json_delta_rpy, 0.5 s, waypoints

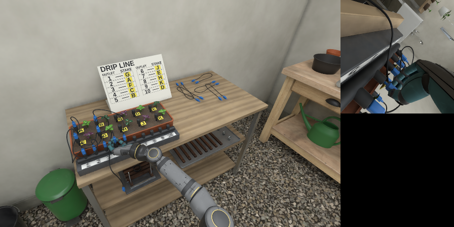R 760 87 939, 99 14 -4, -14 99 -1, 4, tips 12 31 104, 17 48 104, 4 48 105. Base. Camera 153 85 1544, 71 -32 -63, -40 -91 0

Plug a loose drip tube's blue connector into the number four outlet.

{"arm": {"position": {"x": 0.1, "y": 0.3, "z": -3.4}, "rotation": {"roll": 0.1, "pitch": 0.1, "yaw": 0.0}, "grip": 0.00, "thumb": {"thumb_x": 0.0, "thumb_y": 12.2, "thumb_z": -4.7}, "index": {"index_x": -0.2, "index_y": -6.7, "index_z": -2.6}, "middle": {"middle_x": -0.4, "middle_y": -5.6, "middle_z": -3.1}}, "base": {"forward": 0.1, "left": 0.3, "turn_left": 0.0}}
